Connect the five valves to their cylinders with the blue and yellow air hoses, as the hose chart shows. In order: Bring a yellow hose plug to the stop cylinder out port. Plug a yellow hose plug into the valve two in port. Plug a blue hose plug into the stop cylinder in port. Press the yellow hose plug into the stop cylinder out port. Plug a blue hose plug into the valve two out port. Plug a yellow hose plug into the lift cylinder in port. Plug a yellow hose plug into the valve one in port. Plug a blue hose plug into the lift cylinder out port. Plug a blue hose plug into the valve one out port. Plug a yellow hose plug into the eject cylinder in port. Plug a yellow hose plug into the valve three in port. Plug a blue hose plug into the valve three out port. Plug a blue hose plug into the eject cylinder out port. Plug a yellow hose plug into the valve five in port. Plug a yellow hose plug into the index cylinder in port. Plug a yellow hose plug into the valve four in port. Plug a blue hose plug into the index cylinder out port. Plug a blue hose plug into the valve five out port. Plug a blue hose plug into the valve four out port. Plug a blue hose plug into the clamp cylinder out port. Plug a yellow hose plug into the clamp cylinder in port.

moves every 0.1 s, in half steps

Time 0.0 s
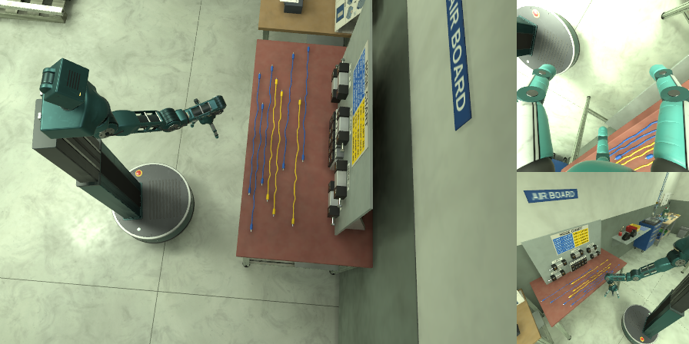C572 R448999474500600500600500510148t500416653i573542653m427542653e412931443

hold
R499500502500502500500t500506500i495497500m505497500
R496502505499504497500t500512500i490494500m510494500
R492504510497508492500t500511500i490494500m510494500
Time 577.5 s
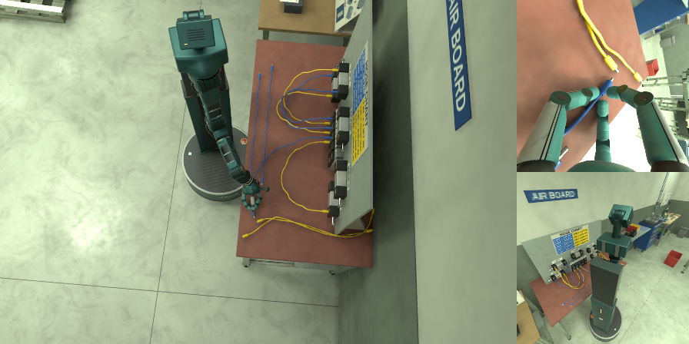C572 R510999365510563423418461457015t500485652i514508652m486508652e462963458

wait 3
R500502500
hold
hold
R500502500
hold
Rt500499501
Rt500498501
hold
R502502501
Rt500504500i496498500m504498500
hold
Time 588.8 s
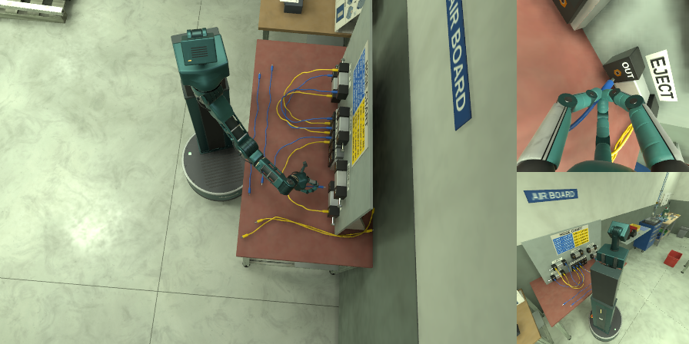C572 R590999392580560496525461412000t500490653i505503652m491505654e501964425

hold
hold
R504500500501500498500
R511502500500500496500
R514502501500498496500
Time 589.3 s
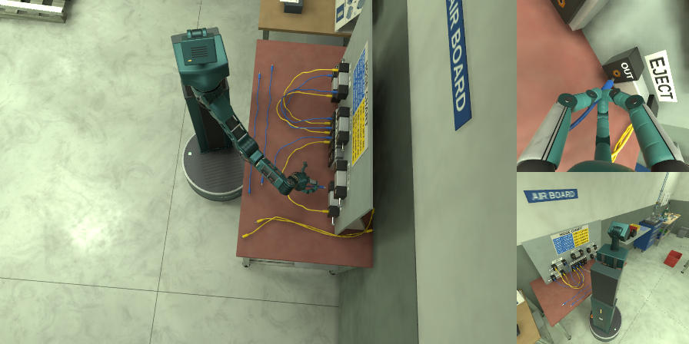C572 R591999392581559496525460412000t500490653i505503652m491505654e501963424

R514500501500498496500
R511500500
R509500499
R507498498
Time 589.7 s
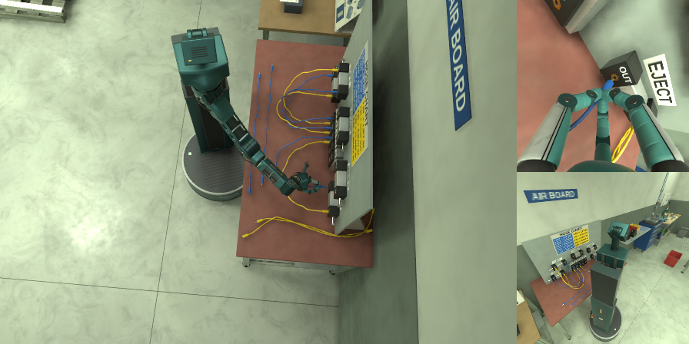C572 R593999392582557497525460412000t500490653i505503652m491505654e503961423

R506498500
R506500500
R506500500
R507500498
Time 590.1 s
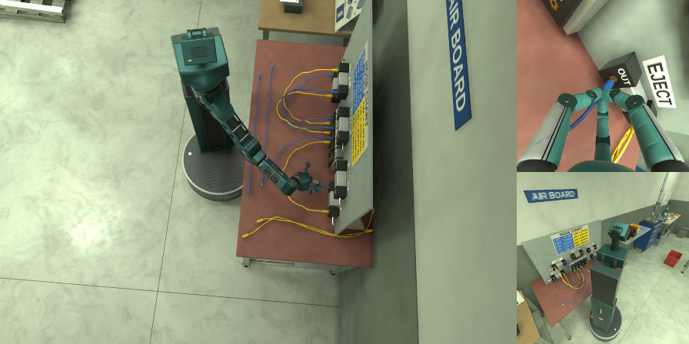C572 R595999392582557497525460412000t500490653i505503652m491505654e504960423

R507500498
R508500501
R508500501
R508500501
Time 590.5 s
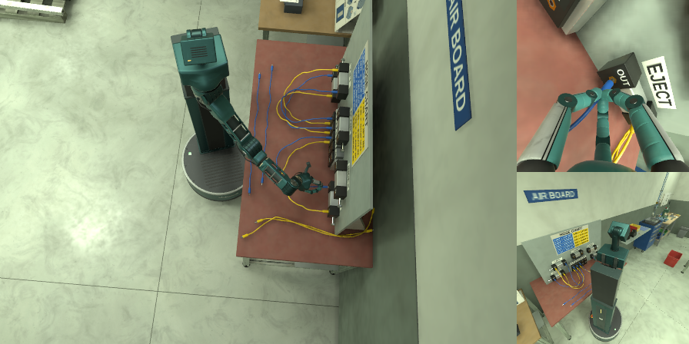C572 R595999392582557497525460412000t500490653i505503652m491505654e505958422

hold
hold
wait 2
Rt500506497i495497497m509495495
Rt500501498i501501499m503498497
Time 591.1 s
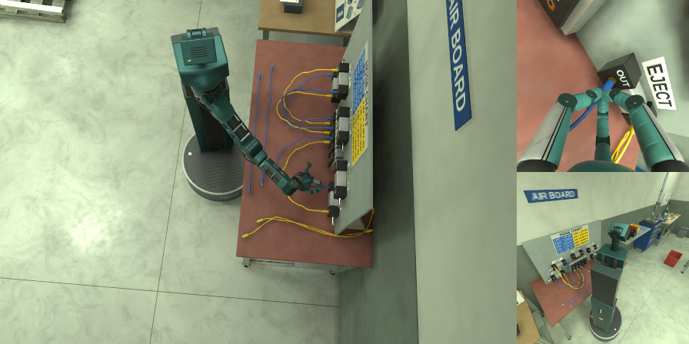C572 R596999392582557497525460412001t500490653i505503652m491505654e506958422

R502498501t500495499i508505500m496502498
Rt500493499i510506501m494503499
Rt500493500m494503499
Rt500496500i505503501
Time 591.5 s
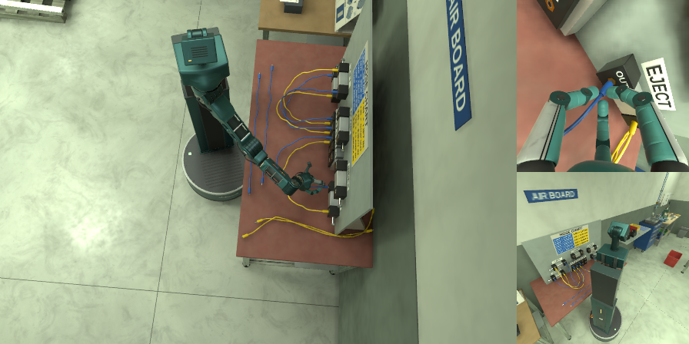C572 R596999392582557497525459412015t500484652i513508652m486508652e506958422

Rt500499500m498501500
hold
hold
R497500501
R496502500500502496500
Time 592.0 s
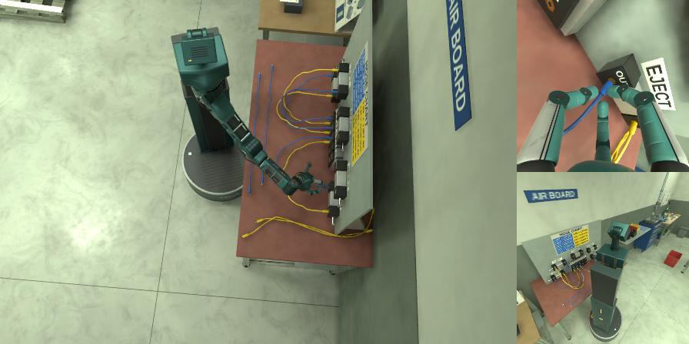C572 R596999392582557497525460412019t500482652i515509653m485509652e506959423

R496504499500502485500
R496506499498502478500
R498504499498502473500
R498506499498504473500
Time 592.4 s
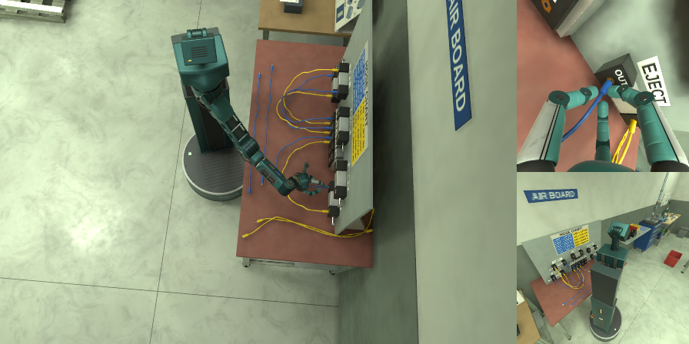C572 R596999392588548495519456412019t500482652i515509653m484509652e501963424

R500506500498504473500
R500504500499502480500
hold
R500500500499500497500
